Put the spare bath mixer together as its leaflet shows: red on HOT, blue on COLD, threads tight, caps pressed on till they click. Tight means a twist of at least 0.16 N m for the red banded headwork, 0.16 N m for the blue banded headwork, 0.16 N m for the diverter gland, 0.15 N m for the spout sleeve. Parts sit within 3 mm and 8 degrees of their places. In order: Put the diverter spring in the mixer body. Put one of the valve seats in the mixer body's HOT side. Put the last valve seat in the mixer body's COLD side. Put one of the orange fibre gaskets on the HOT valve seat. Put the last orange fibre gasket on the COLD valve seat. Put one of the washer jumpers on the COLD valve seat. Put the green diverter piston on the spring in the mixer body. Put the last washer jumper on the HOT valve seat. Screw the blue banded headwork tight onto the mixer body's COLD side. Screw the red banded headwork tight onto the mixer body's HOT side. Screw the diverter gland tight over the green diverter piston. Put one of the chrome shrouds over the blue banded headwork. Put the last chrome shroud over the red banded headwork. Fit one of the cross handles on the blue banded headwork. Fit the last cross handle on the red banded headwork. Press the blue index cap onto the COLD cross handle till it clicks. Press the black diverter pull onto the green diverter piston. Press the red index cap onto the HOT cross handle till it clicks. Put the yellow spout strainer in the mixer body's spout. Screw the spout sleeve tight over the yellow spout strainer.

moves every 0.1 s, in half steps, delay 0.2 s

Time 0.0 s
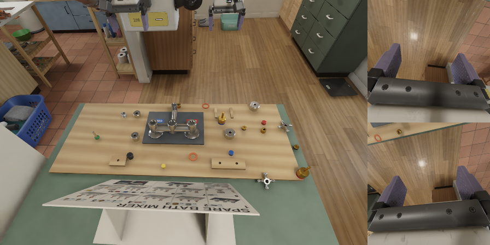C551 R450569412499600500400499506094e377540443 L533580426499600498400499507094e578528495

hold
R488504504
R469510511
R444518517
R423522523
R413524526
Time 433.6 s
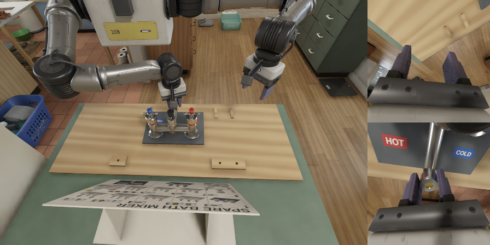C551 R481635385499600500403499475031e404579360 L551603362498600499441500581060e594560434

R501502503500500500500
hold
R501502503500506500500
R501502503500534500500
R501502503500560500500
R501502503500546500500
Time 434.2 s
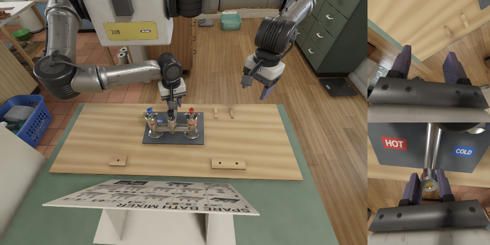C551 R481635385499600500402499478031e404580360 L551603362498600499441500581060e594560434

hold
hold
hold
R503502503502522501500
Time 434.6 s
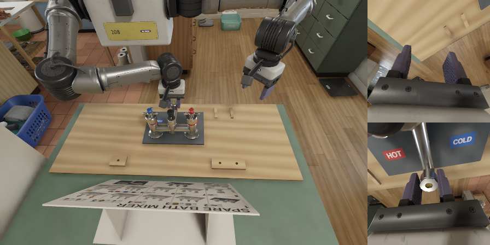C551 R482635385499600500400499507031e403582361 L551603362498600499441500581060e594560434

R503502503502540501500
R503502503500530500500
hold
hold
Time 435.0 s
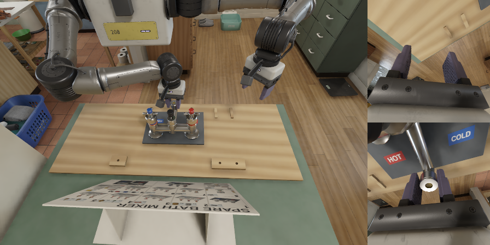C551 R482635385499600500402499522031e403582361 L551603362498600499441500581060e594560434

R503502503500522500500
R503500503500538500500
R503500503501530498500
hold
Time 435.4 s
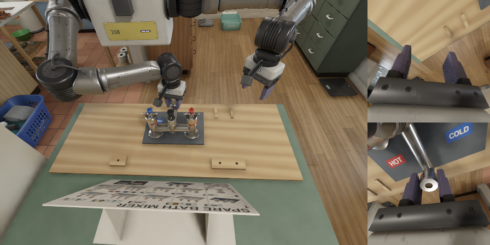C551 R482635385499600500405499532031e403583361 L551603362498600499441500581060e594560434

hold
R503500503500512500500
R503500503500522500500
R505500504501518498500
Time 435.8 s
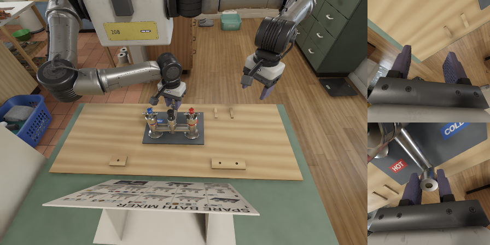C551 R482635385499600500410499544031e403584361 L551603362498600499441500581060e594560434

hold
hold
R504500502500502500529
hold
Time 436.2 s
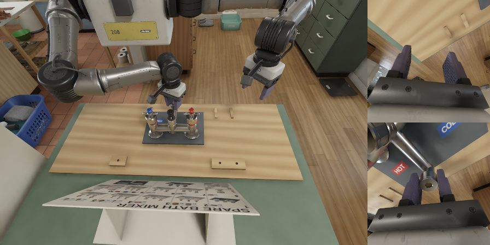C551 R482635385499600500415499553031e403585361 L551603362498600499441500581060e594560434

hold
hold
hold
R500500500
hold
